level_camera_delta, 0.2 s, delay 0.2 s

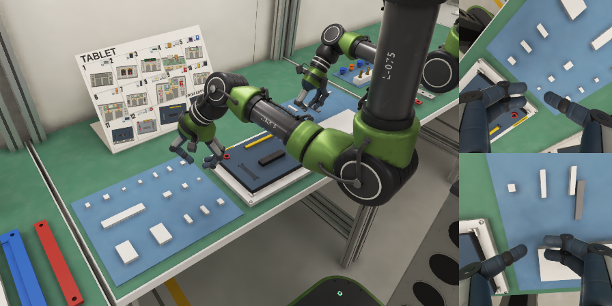R 276 666 1038, 0 100 0, 80 0 60, 22, tips 0 -20 130, 12 19 131, -12 19 131. L -68 621 703, 0 100 0, -99 0 17, 23, tips 0 20 129, 12 -20 130, -12 -20 131. Base. Camera 722, 1 64 77, 100 -2 0

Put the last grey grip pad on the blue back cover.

R534504584500498500499t500500500i500500500m500500500 L500500500t500501500i500500500m500500500 B500500500
